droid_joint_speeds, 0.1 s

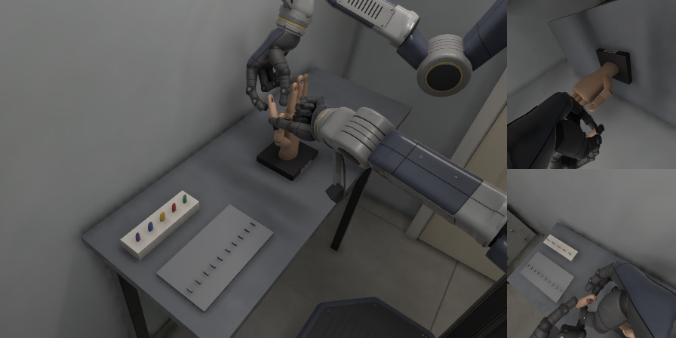R joints -12 32 -6 76 27 -96 25, 466 25 229, -56 37 -74, 83 24 -51, 30, tips 15 24 125, 23 69 126, 6 70 125, -10 40 66, -21 39 60. L joints 10 -21 -26 107 28 -32 -142, 437 38 203, 96 5 -28, 6 92 39, 3, tips 15 -34 124, 16 -59 125, 7 -45 63, -10 -43 56, -22 -41 51. Torso joints 745. Base. Camera 153 576 650, 38 -61 -69, -80 -59 9

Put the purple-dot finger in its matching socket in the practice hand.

[0.02, -0.04, 0.00, -0.01, 0.00, 0.03, -0.04, 0.81, 0.000, 0.000, 0.000, 0.000, 0.000, 0.000, 0.000, 0.000, 0.000, 0.000, 0.000, 0.000, 0.000, 0.000, 0.000, 0.00, 0.00, 0.00, 0.00, 0.00, 0.00, 0.00, 1.00, -0.001, 0.010, 0.000, 0.000, -0.010, 0.000, 0.000, 0.009, 0.018, 0.000, 0.000, 0.010, 0.001, 0.009, 0.014, 0.000, 0.000, 0.000, 0.00]
